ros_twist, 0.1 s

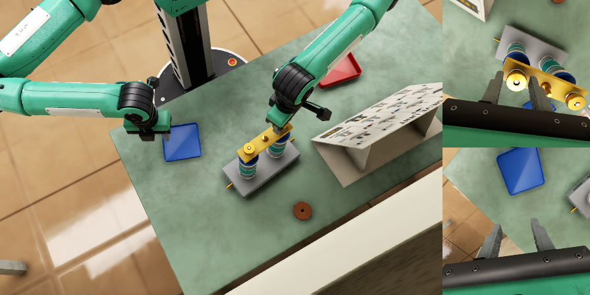R 429 -337 241, -1 0 -100, 52 85 0, 47. L 582 -21 252, 0 0 -100, 33 -94 0, 41. Base. Camera 875 -342 1155, -33 15 -93, 51 86 -5

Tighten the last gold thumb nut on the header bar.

right_twist: {linear: {x: 0.000, y: 0.000, z: 0.000}, angular: {x: 0.00, y: 0.00, z: 0.00}}
right_gripper: {position: 0.047}
left_twist: {linear: {x: 0.001, y: -0.006, z: 0.003}, angular: {x: 0.02, y: 0.03, z: 2.11}}
left_gripper: {position: 0.041}
cmd_vel: {linear: {x: 0.000, y: 0.000}, angular: {z: 0.00}}
